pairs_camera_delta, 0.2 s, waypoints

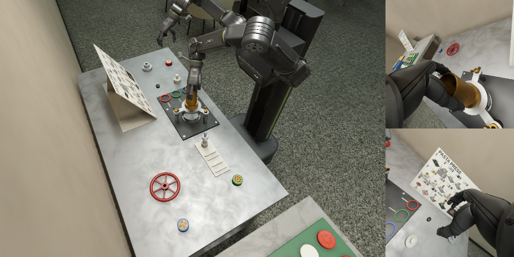R -128 -437 1109, 0 60 80, -88 38 -28, 58, tips 12 4 105, 20 75 106, 5 75 106, -8 34 55, -18 33 50. L -7 -175 1028, -1 59 80, 14 -80 59, 72, tips 13 3 104, 20 -82 105, 6 -82 105, -9 -34 55, -18 -33 50. Base. Camera 916, 0 -60 -80

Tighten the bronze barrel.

R: position x=+0 y=+0 z=+0 grip=+1 index index_x=+0 index_y=+0 index_z=+0 middle middle_x=+0 middle_y=+0 middle_z=+0 ring ring_x=+0 ring_y=+0 ring_z=+0 little little_x=+0 little_y=+0 little_z=+0 | L: position x=+1 y=-1 z=+1 rotation rx=+0.1 ry=-2.8 rz=-3.6 grip=+1 thumb thumb_x=+0 thumb_y=+0 thumb_z=+0 index index_x=+0 index_y=+0 index_z=+0 middle middle_x=+0 middle_y=-1 middle_z=+0 ring ring_x=+0 ring_y=+0 ring_z=+0 little little_x=+0 little_y=+0 little_z=+0 | base forward=+0 left=+0 turn_left=+0.0
